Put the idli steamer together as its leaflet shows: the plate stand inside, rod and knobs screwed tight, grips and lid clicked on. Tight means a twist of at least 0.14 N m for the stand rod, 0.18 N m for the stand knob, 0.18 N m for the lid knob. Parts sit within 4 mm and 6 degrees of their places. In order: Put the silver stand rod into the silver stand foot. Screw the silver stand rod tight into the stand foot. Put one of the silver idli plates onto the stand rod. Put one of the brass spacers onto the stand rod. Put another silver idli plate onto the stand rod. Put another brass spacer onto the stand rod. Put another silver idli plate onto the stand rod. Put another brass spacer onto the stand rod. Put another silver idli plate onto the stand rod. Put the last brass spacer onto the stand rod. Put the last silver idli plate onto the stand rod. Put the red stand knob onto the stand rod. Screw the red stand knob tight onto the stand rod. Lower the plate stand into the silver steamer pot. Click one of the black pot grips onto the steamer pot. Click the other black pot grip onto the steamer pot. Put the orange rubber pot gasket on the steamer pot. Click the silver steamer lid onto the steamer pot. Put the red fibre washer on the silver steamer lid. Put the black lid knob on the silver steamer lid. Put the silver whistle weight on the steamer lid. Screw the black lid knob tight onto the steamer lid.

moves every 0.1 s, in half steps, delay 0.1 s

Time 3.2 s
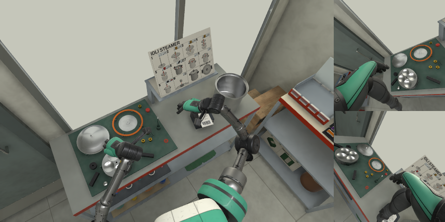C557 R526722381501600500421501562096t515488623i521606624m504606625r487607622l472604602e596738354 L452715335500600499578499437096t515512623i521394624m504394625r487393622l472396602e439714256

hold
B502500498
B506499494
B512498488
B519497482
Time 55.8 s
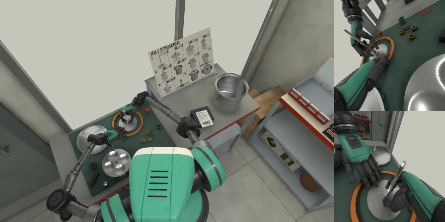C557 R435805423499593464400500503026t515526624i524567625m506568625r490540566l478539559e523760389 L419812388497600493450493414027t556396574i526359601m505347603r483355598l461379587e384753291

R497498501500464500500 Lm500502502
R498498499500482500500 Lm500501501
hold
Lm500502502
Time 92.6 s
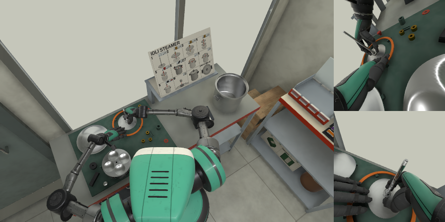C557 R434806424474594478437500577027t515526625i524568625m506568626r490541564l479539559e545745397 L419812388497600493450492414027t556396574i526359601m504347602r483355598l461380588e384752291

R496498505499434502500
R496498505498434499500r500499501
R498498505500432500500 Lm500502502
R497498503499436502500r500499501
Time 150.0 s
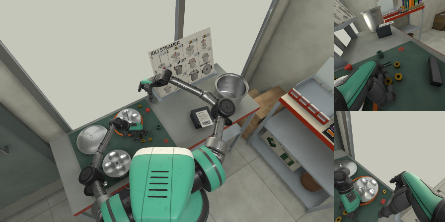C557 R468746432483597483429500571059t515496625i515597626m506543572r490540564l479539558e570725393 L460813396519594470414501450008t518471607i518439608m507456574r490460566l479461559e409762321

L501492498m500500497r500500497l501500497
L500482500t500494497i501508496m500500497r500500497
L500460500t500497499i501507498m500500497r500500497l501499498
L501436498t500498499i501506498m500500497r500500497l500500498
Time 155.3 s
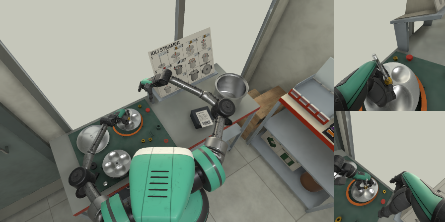C557 R468746432483597483430500571059t515496625i515597626m506543572r490540564l479539558e570725393 L439803426537593505500506400007t518470606i518439608m507456566r490458560l479459554e400754317

R478544422500514500500 L494474499500500500500t500501500i500499500
R474554402500518500500 L484446497502502501500
R473560391500520500500 L461432493t500502500i499498500
R469560389500522500500e486502507 L441436484t500503500i500498500
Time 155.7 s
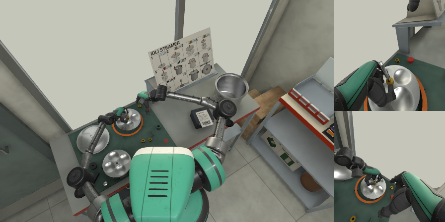C557 R462757411481597486440499580059t515496625i515597626m506543572r490540564l479539558e572727393 L435794425537593505500506400009t518471606i518437609m507456566r490458560l479459554e398751316

R469562389499522502500e466504511 L443462447499502502500t499506500i499493500m500500502r500500502l500500502
R469562389500522500500 L456484409498502505500t499510500i499489499m500500505e438488419
R469562389498520499500 L465500389498504505500t498513504i498486501m500500506r500500503e437492401
R469562389498520499500 L466500386498504504500t498515512i498484510l500500502e448492397
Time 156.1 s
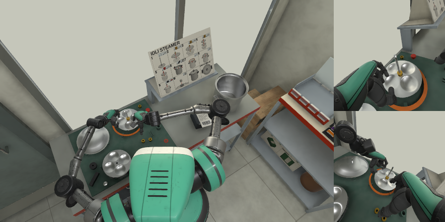C557 R456771388478597489453499588059t515496625i515597626m506543572r490540564l479539558e561729396 L424789410534594505498506400025t516482608i516426608m507456571r490458562l479459556e387748301

R471562390500522500500 L466500386497504503500t499514516i499486517m500500503r500500502
R470562392502522501500 L466500388496504505500t501517512i500485513r500500502l500500502
R470560396500520500500 L466502388496504505500t501512506i500488506
R475556405500518500500 L466500388496504505500r500501501l500501501
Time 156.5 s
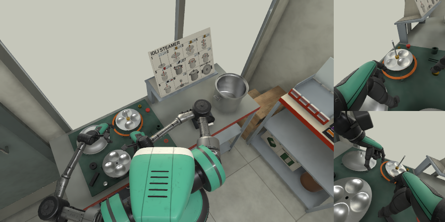C557 R450782368475597493466498594059t515496625i515597626m506543572r490540564l479539558e544733398 L417789389531595503496504400053t516500624i515407625m507457574r490458564l478459558e380747284

R483550435500512500500e420528483 L467500388496506505500t499503500r500501501
R493542468500506500500 L467500388496506505500
R498524490 L469502394497504503500r500501501l501501501
L474504407497504503500
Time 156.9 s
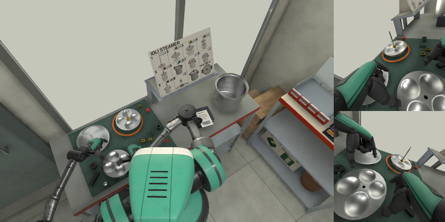C557 R447792356475597495473498596059t515496625i515597626m506543572r490540564l479539558e527740395 L410789365528596501493503400060t515505624i515402626m507457574r490459565l478460559e378742260

L483514437
L491526467
L496520489
hold
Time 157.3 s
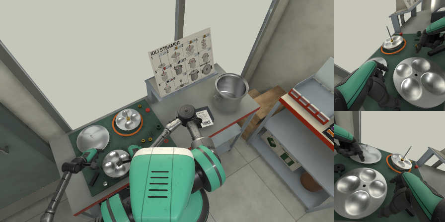C557 R447792356475597494473499596059t515496625i515597626m506543572r490540564l479539558e527740395 L406793353527596499492501400060t515505624i515402626m507457574r490460566l479461559e380738246

hold
hold
hold
L500500500
hold
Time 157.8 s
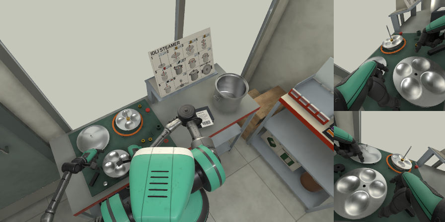C557 R447792356475597494473499596059t515496625i515597626m506543572r490540564l479539558e527740395 L406793353527596499492501400060t515505624i515402626m507457574r490460566l479461559e380738246

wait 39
R507506503500498500500 L503506499499500502500
R513514506502494501500 L505512498
R509518504 L505516498
R502516501500498500500 L503516499502500501500
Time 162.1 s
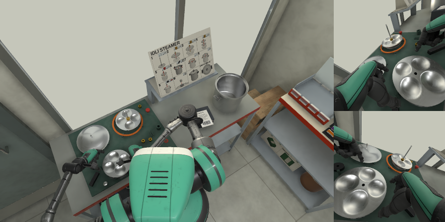C557 R448794356475597494471498596059t515496625i515597626m506543572r490540564l479539558e529741395 L407794353526596499492501400060t515505624i515402626m507457574r490460566l479461559e380738247

R498516499 L503516499
R496514498 L503516499
R494514499 L507514499
R490512498 L512512499
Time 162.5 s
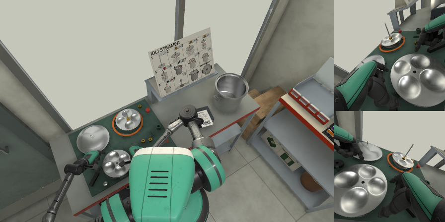C557 R448797356475597494470498595059t515496625i515597626m506543572r490540564l479539558e529742395 L407798353526596499492502400060t515505624i515402626m507457574r490460566l479461559e380739247

R485508495 L518508499
R478502494 L521502498
R485498495e482496496 L516500499
R492498498e490496498 L507498499
